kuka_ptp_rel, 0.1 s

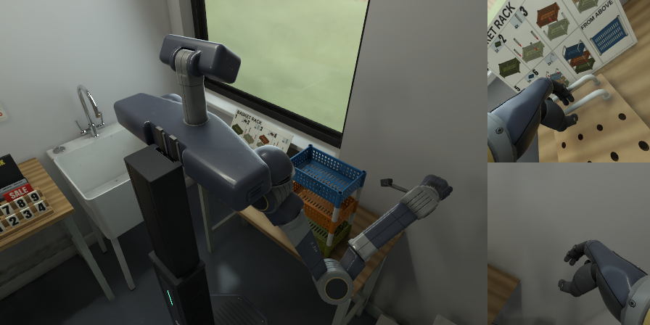R joints 80 48 -46 92 61 -60 -20, 539 -481 425, 48 0 -88, 88 0 48, 40, tips 15 19 124, 24 74 125, 6 74 125, -10 40 66, -21 39 59. L joints 0 28 66 66 9 -62 -70, 481 433 76, 0 0 -100, -100 0 0, 26, tips 15 -27 124, 24 -67 125, 7 -67 125, -10 -40 66, -21 -39 60. Torso joints 731. Base. Camera -365 -600 1138, 54 58 -62, 72 -70 -3

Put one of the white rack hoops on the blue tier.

R: GRIP(40.5)
L: GRIP(15.8)
